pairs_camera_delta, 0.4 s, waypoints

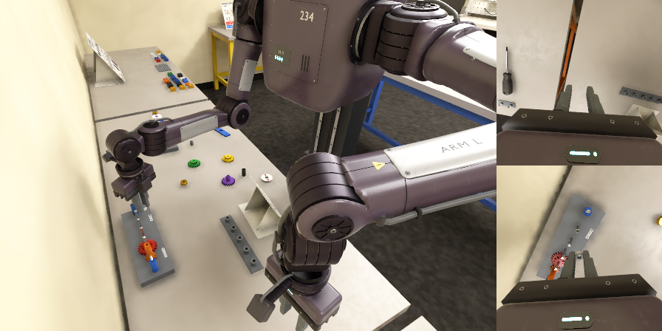R -310 117 817, 0 80 60, 43 -55 72, 15. L 78 255 474, -1 80 60, -60 -48 63, 28. Base. Camera 699, 0 -80 -60

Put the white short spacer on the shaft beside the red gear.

R: position x=+2 y=+34 z=-35 rotation rx=+0.0 ry=-0.3 rz=+0.4 grip=-15 | L: position x=+0 y=+0 z=+0 rotation rx=-0.1 ry=+0.0 rz=+0.0 | base forward=+0 left=+0 turn_left=+0.0
